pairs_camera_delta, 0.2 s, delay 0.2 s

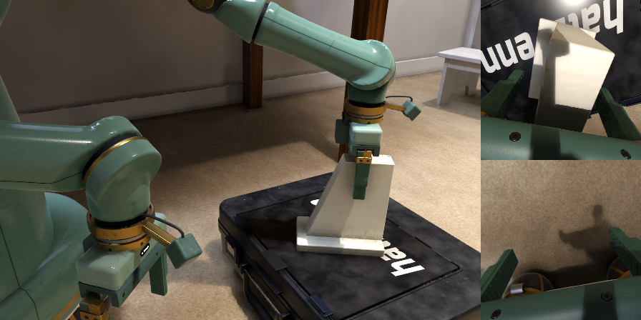R -127 191 521, 0 91 42, -31 40 -86, 110. L 214 37 800, 0 90 43, -12 42 -90, 85. Camera 647, 0 -90 -43

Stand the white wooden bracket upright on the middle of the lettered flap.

R: position x=+0 y=+0 z=+0 | L: position x=-1 y=-5 z=-2 rotation rx=+0.0 ry=+0.0 rz=+0.0 grip=+5
